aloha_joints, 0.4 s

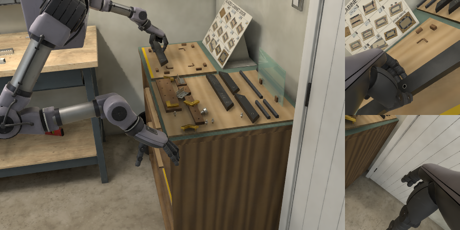R joints -42 14 136 0 -58 8, 256 -317 93, -1 -10 -100, 100 5 -2, 96, tips 15 -12 123, 26 105 124, 5 106 125, -16 106 122, -40 102 103. L joints -19 67 77 83 -31 -19, 375 680 83, -1 0 -100, -100 -5 1, 29, tips 15 -24 124, 22 -68 126, 5 -68 125, -12 -43 55, -28 -40 51. Torso joints 598. Base. Camera 196 -1315 843, 10 86 -51, 99 -14 -4
[-0.329, 1.166, 1.343, 1.454, -0.537, -0.325, 0.31, 0.015, -0.024, 0.124, 0.022, -0.068, 0.126, 0.005, -0.068, 0.125, -0.012, -0.043, 0.055, -0.028, -0.040, 0.051, -0.735, 0.249, 2.375, 0.002, -1.010, 0.146, 1.00, 0.015, -0.012, 0.123, 0.026, 0.105, 0.124, 0.005, 0.106, 0.125, -0.016, 0.106, 0.122, -0.040, 0.102, 0.103, 0.598, 0.000, 0.000, 0.000]

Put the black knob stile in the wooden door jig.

[-0.224, 1.093, 1.219, 1.483, -0.601, -0.479, 0.15, 0.021, -0.065, 0.106, 0.020, -0.045, 0.118, 0.005, -0.048, 0.116, -0.012, -0.043, 0.055, -0.028, -0.040, 0.051, -0.733, 0.243, 2.374, 0.001, -1.012, 0.141, 1.00, 0.015, -0.012, 0.123, 0.026, 0.105, 0.124, 0.005, 0.106, 0.125, -0.016, 0.106, 0.122, -0.040, 0.102, 0.103, 0.598, 0.000, 0.000, 0.000]
